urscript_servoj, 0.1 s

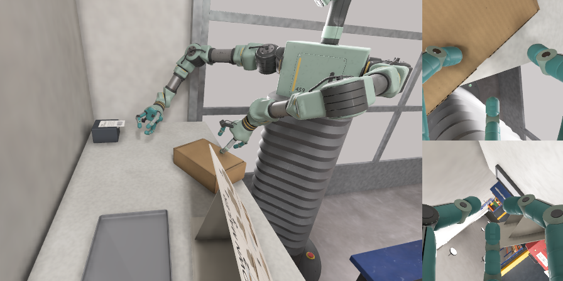R joints 53 89 -114 74 31 67 -99, 398 -597 113, 88 38 -28, -46 81 -35, 28, tips 0 -23 146, 19 11 145, -18 11 145. L joints 88 -10 -117 108 -132 36 23, 265 -252 107, -13 -60 -79, -20 -77 61, 78, tips 0 49 146, 38 -23 147, -42 -24 146. Torso joints 463. Base. Camera 1044 154 549, -76 -47 -44, -56 83 8
servoj([0.9261, 1.5527, -1.9883, 1.2847, 0.5470, 1.1685, -1.7242]) # right
rq_move(205) # right
set_thumb([0.000, -0.023, 0.146]) # right
set_index([0.019, 0.011, 0.145]) # right
set_middle([-0.018, 0.011, 0.145]) # right
servoj([1.5415, -0.1829, -2.0343, 1.8765, -2.3075, 0.6322, 0.4053]) # left
rq_move(114) # left
set_thumb([0.000, 0.049, 0.146]) # left
set_index([0.038, -0.023, 0.147]) # left
set_middle([-0.042, -0.024, 0.146]) # left
set_torso([0.463])
set_base([0.000, 0.000, 0.0000])

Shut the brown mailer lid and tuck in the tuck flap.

servoj([0.8577, 1.5751, -2.0087, 1.2768, 0.9161, 1.0539, -1.8637]) # right
rq_move(192) # right
set_thumb([0.000, -0.026, 0.146]) # right
set_index([0.022, 0.013, 0.147]) # right
set_middle([-0.022, 0.013, 0.147]) # right
servoj([1.5255, -0.1805, -2.0461, 1.8563, -2.2292, 0.5874, 0.3756]) # left
rq_move(112) # left
set_thumb([0.000, 0.050, 0.147]) # left
set_index([0.039, -0.026, 0.147]) # left
set_base([0.000, 0.000, -0.0002])
